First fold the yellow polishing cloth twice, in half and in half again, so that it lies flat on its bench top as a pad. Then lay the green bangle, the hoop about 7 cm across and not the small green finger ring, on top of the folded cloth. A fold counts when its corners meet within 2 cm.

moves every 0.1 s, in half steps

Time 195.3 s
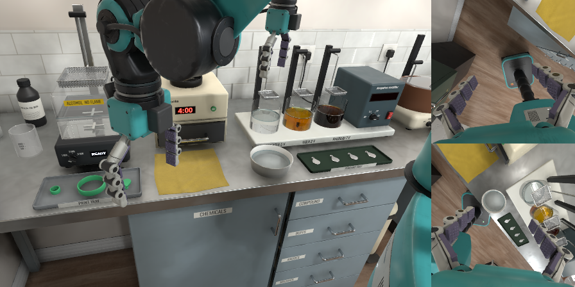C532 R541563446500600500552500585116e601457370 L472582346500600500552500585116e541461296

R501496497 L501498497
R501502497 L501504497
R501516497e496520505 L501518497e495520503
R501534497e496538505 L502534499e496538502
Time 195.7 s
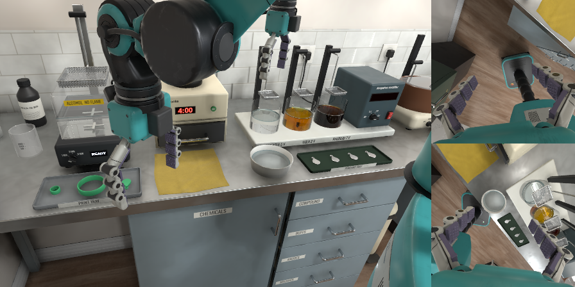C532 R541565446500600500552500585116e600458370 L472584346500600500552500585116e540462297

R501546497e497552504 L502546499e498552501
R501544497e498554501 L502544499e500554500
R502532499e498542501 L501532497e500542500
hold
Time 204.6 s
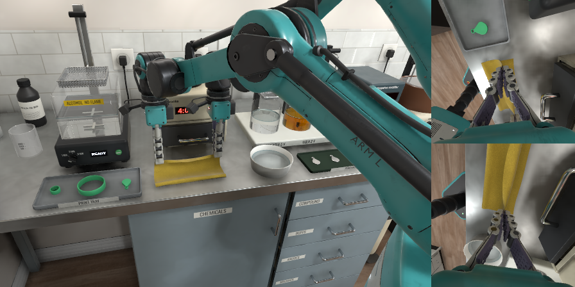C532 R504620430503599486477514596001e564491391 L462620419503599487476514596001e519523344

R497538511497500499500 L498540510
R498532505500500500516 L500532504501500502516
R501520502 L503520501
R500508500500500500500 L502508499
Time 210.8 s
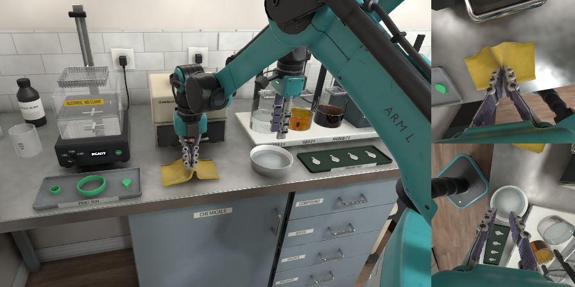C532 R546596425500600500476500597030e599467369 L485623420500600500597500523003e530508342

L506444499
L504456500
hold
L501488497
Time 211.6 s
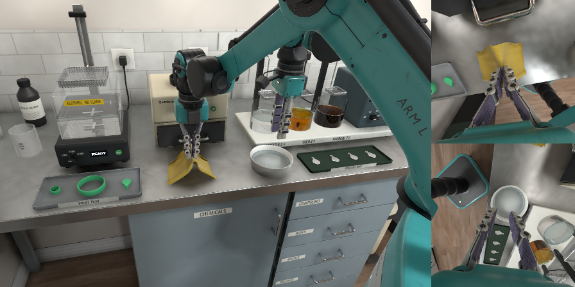C532 R546596425500600500476500597030e599467369 L485615420500600500597500523003e531503340

L513444500504500487500
L516430501505500479500
L515436499507500474500
L511454499508500471500
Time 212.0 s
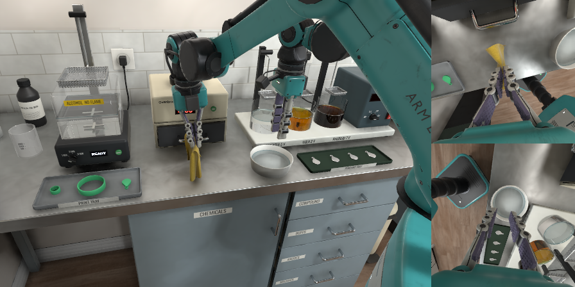C532 R546596425500600500476500597030e599467369 L488605420512599503597487523003e531500337

L504472498508500471500
L497486499508500471500
L491498496507500470500
L485506492508500467500
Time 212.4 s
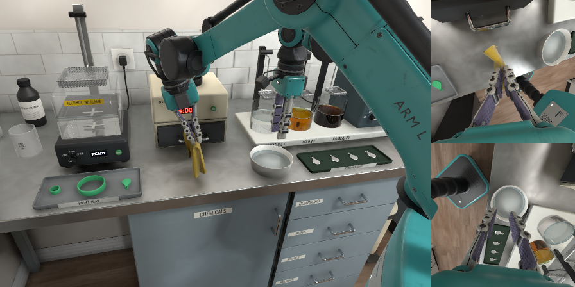C532 R546596425500600500476500597030e599467369 L487603420530595507593469522003e526502336

L475516490509498466500
L460528487509498464500
L447542485509500464500
L436556481508500471500
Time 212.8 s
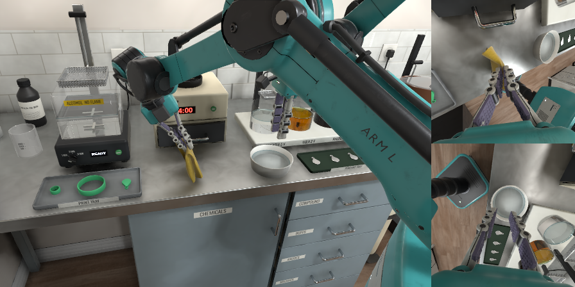C532 R546596425499600500476500597030e599467369 L480609419549586512584450520003e516514337

L434564480505500479500
L438566480505500488500
L449562484507500496500
L457554486510500502500
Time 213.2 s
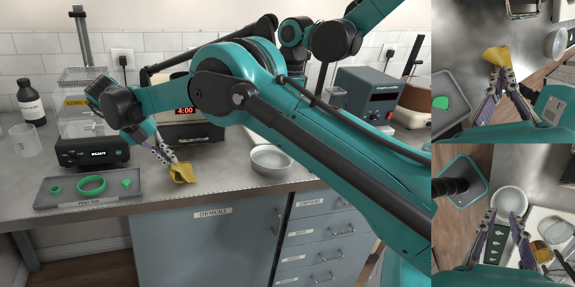C532 R546596425500600500476500597030e599467369 L469621416555582515580443518003e507532337

L464544487511500503500
L471530488513500504500
L479516490511500503513
L487502493508500503500
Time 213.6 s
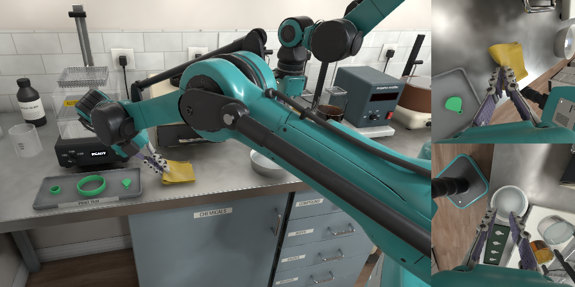C532 R546596425500600500476500597030e599467369 L464626414553582520581444514006e504536335

L493492495504500503517
hold
hold
hold
hold
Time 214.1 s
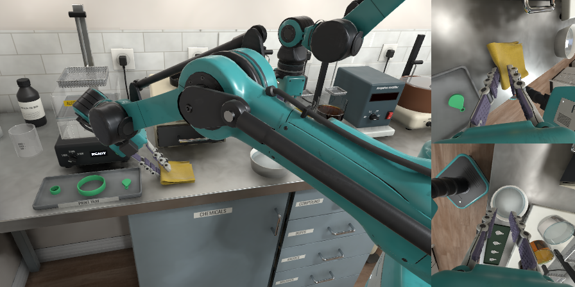C532 R546596425500600500476500597030e599467369 L464626414553582521582444514020e504535335

L480470492498498505500
L460444487497498513513
L436422477494498523500
L422420470493498530530
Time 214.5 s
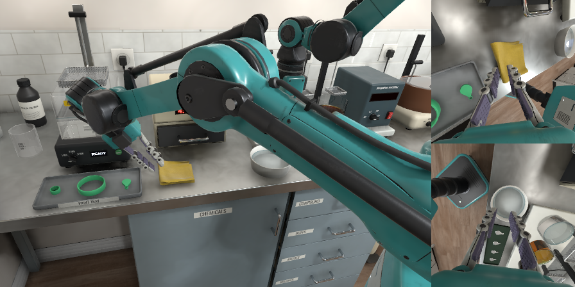C532 R546596425500600500476500597030e599467369 L458618413547586520585450516021e504530333

L407424463491496536500
L395434457490496541535
L383452452488494547500
L378474450487496549522
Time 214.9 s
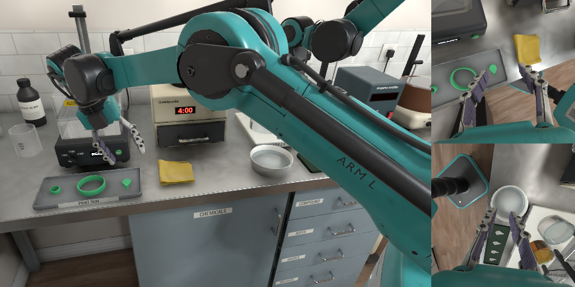C532 R546596425500600500476500597030e599467369 L440607406526595515594472520071e504522330

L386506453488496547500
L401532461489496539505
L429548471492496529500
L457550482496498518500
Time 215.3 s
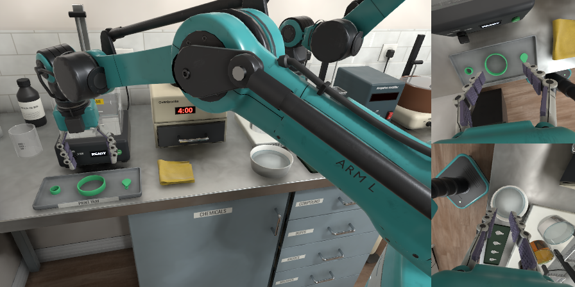C532 R546596425500600500476500597030e599467369 L423611399503600509597495523087e503523328

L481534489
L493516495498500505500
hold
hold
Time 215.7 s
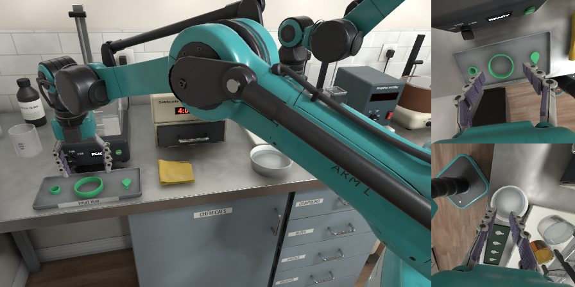C532 R546596425500600500476500597030e599467369 L420616398498600508597500523087e502525329

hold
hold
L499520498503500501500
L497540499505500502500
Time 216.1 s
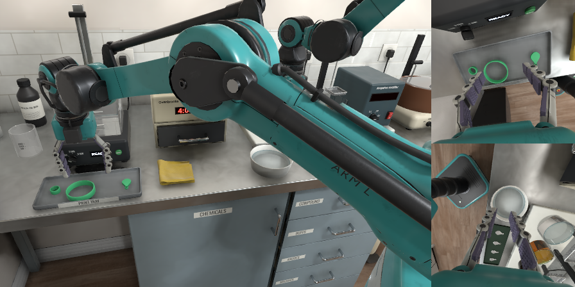C532 R546596425500600500476500597030e599467369 L420616398498600507597500524087e502526329

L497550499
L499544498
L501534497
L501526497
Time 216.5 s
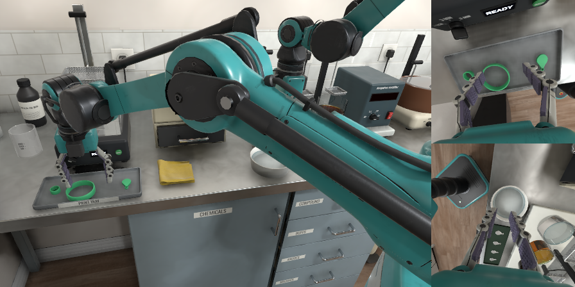C532 R546596425500600500476500597030e599467369 L419625398498600510597500524087e501530329

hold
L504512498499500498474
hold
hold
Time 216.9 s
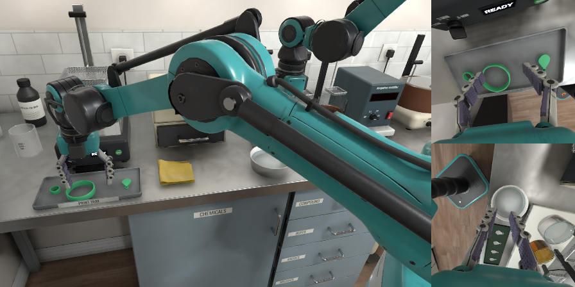C532 R546596425499600500476500597030e599467369 L419626398495599509597503523088e501530330

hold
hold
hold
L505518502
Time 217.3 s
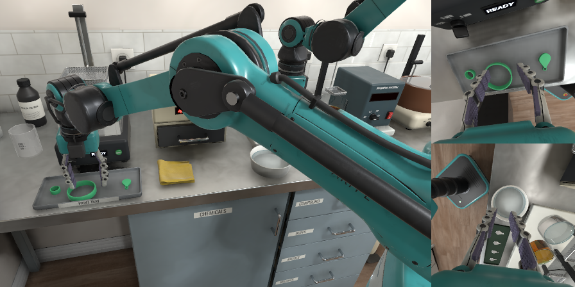C532 R546596424499600500476500597030e598467369 L419625397493599509597504523063e501528329

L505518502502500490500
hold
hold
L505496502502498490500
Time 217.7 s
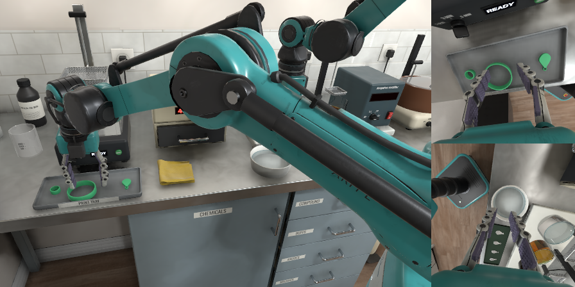C532 R546596424500600500476500597030e598468369 L419625397493599509597504523063e501528329

L504474498500496491512
L497464490500490491500
L488462477500484496525
L486472469501480497500
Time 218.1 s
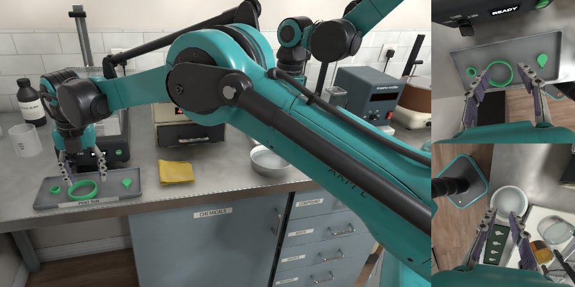C532 R546596425500600500476500597030e599467369 L418621397496600509596501528073e501526328

L484482470502478499500
L487490480
L495496489500492500500
hold
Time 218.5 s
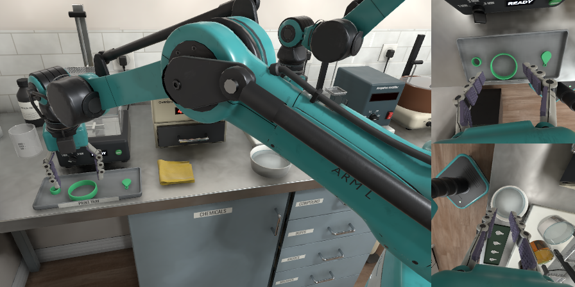C532 R546596425500600500476500597030e599467369 L416619393496599510593500537087e500525326

hold
L502496499
hold
L502508499
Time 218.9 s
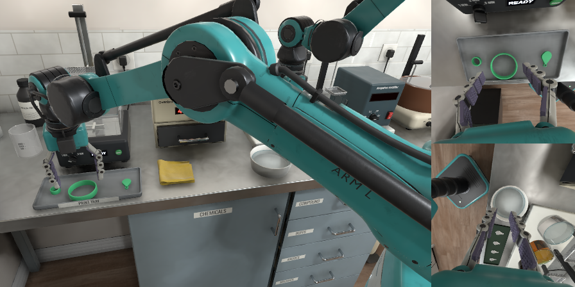C532 R546596425500600500476500597030e599467369 L416619393496599509592500538087e500525326

L505526502499500498500
L505540502
L505540502500500500500
L502530499
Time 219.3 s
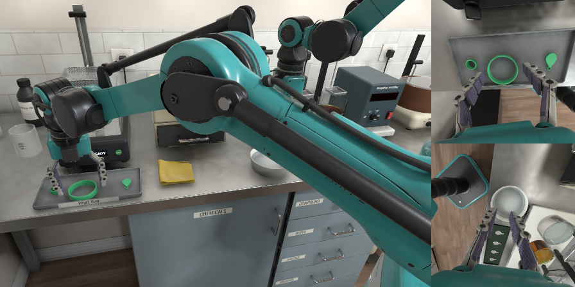C532 R546596425500600500476500597030e599467369 L416626393496600509592500538087e500529327

hold
hold
hold
L501498497500500500475
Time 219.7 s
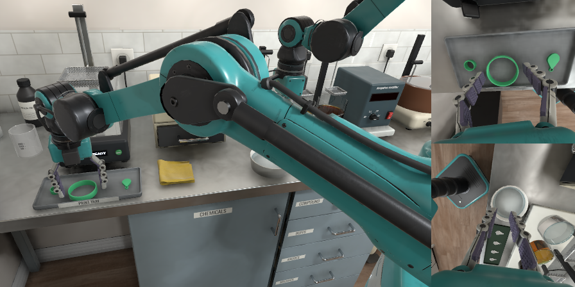C532 R546596425500600500476500597030e599467369 L416627393496600509592500538087e499530328

hold
hold
hold
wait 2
L502496499500500500492
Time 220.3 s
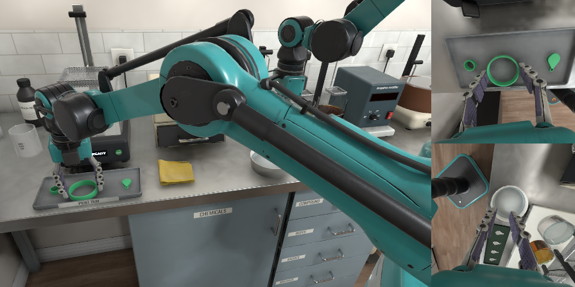C532 R546596425500600500476500597030e599467369 L416627393496600509592500538068e499530328

hold
hold
hold
hold
L504462498
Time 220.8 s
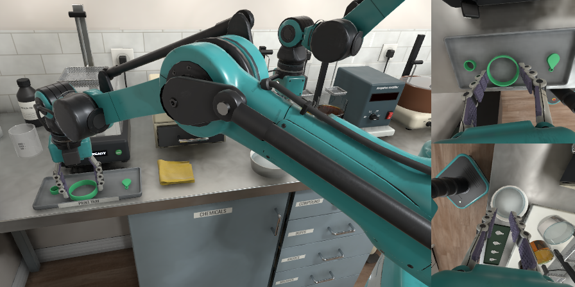C532 R546596425500600500476500597030e599467369 L416627393496600509592500538068e499530328

L512428501
L540408513
L572414526
L603436539
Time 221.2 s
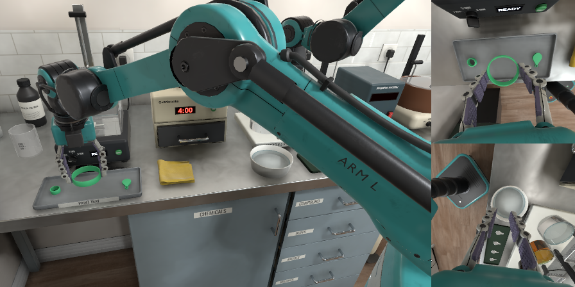C532 R546596425500600500476500597030e599467369 L420616395496600509592500538068e504518327

L623456547
L634474550
L638482550
L638490550
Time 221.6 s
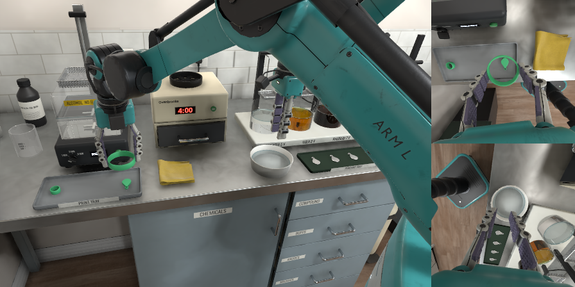C532 R546596425500600500476500597030e599467369 L444609405495600509592501538068e515505330

L636494549
L628504547
L617516543
L594526535
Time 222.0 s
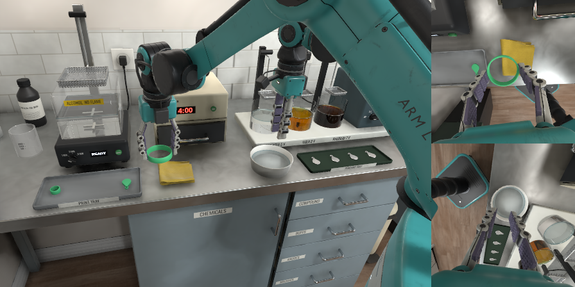C532 R546596425500600500476500597030e599467369 L466610413495600509592501538068e525500333

L572532526
L543524514
L520512503502500499500
L506500499
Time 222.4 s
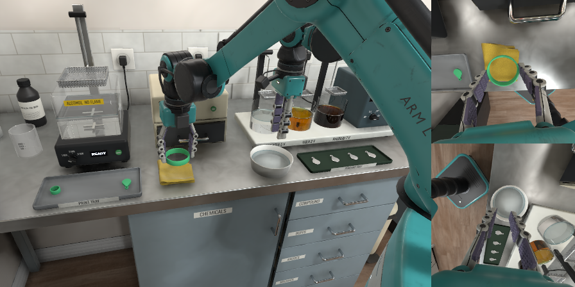C532 R546596425500600500476500597030e599467369 L476615417496600509592501538068e528501336

hold
hold
L498518496
L495540496
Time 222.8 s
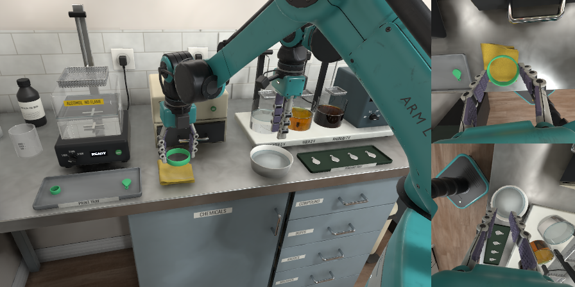C532 R546596425500600500476500597030e599467369 L476615417496599509592500538068e528501336

L495550496
L495546496
L500536496
L501526497
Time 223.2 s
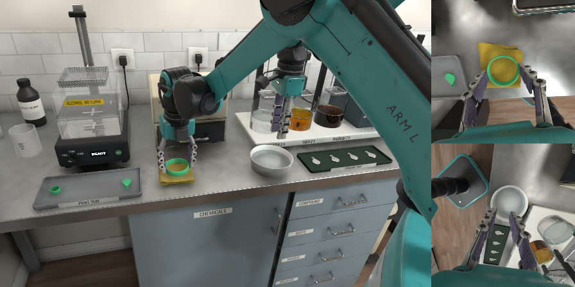C532 R546596425500600500476500597030e599467369 L475624417496599509592500538068e526506339

L501514497
hold
hold
hold
hold
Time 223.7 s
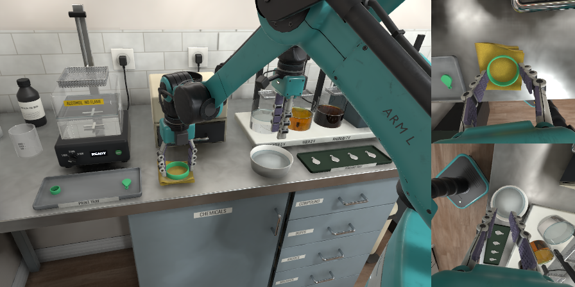C532 R546596425500600500476500597030e599467369 L475627417496599509592500538068e526507340

L501496497500500500516
hold
hold
hold
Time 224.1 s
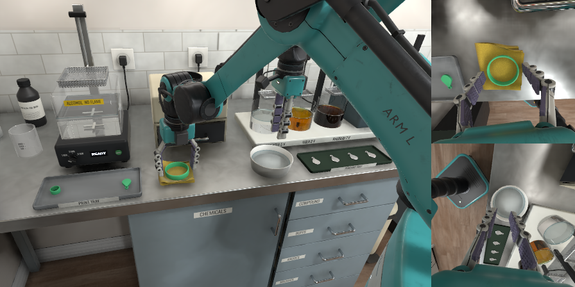C532 R546596425500600500476500597030e599467369 L475627417496600509592500538084e526507340

L501492497
L501466497
L501438497500500500503
L503412492
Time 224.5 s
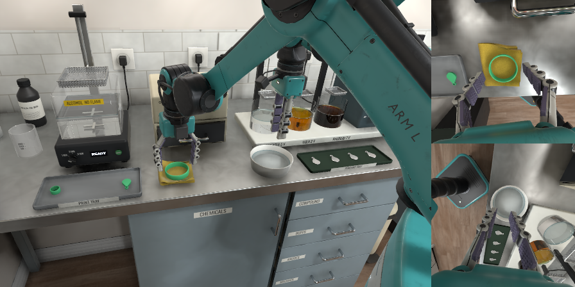C532 R546596425500600500476500597030e599467369 L475622417496600509592500538087e527505338

L504400487500500500507
L506398477
L508404467500500500505
L509414464
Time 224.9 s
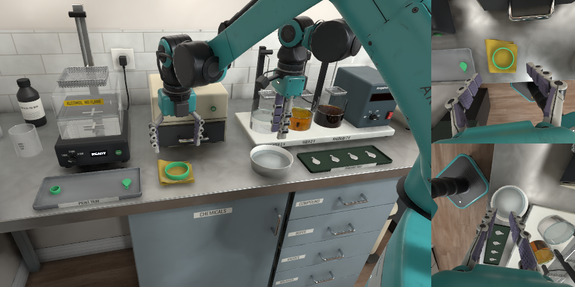C532 R546596425500600500476500597030e599467369 L476603413496600509592500538099e531494332

L509426464
L505450475
hold
hold
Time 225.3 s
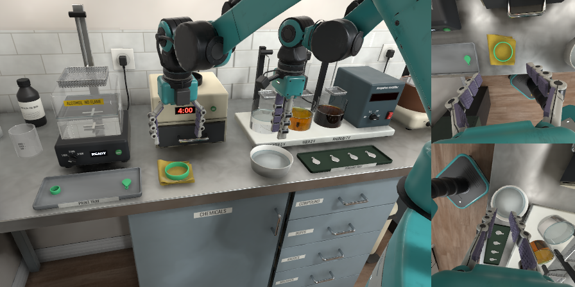C532 R546596425500600500476500597030e599467369 L477596410496600509592500538099e534488326

hold
hold
hold
hold
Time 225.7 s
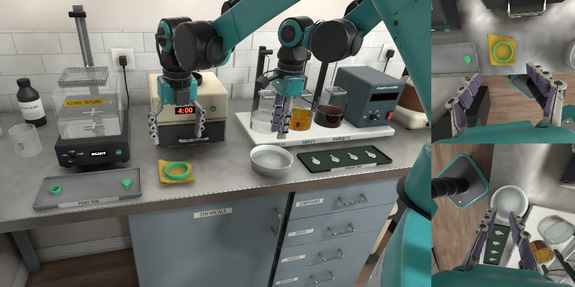C532 R546596425500600500476500597030e599467369 L477596410496600509592500538099e534488326

hold
hold
hold
hold
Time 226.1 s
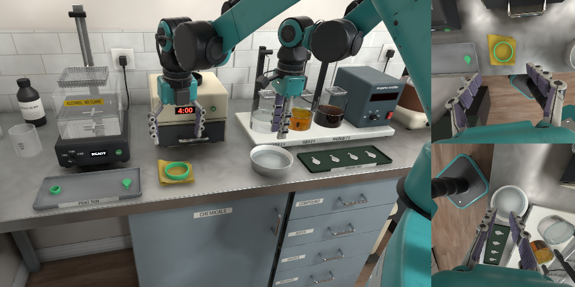C532 R546596425500600500476500597030e599467369 L477596410496600509592500538099e534488326

done
